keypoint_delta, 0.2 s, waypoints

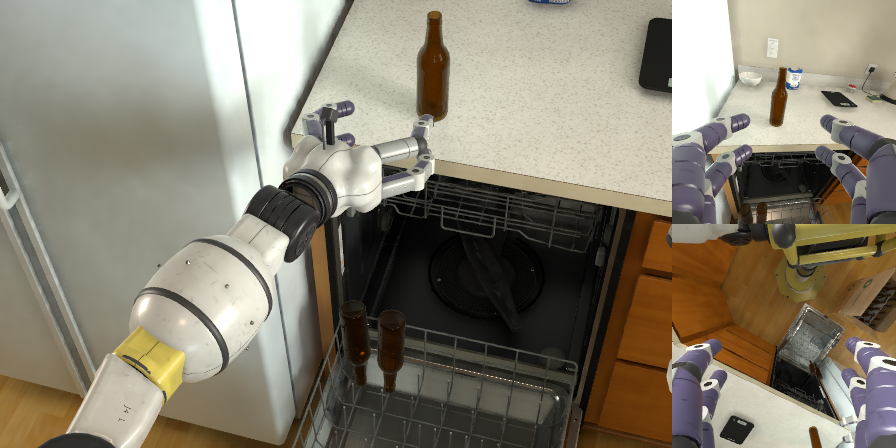R 478 938 790, 0 100 0, -97 0 -25, 202, tips 29 -117 235, 29 116 235, -29 116 235, -29 -116 235. L 16 1174 1219, 44 32 84, 90 -13 -43, 116, tips 29 72 235, 29 -69 235, -29 -69 235, -29 69 235. Camera 2261, -4 75 66, 100 5 0

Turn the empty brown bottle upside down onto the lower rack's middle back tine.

R500501501501499499501499500 L503518514495490505509481502t500498500i500501500m500501500r500499500
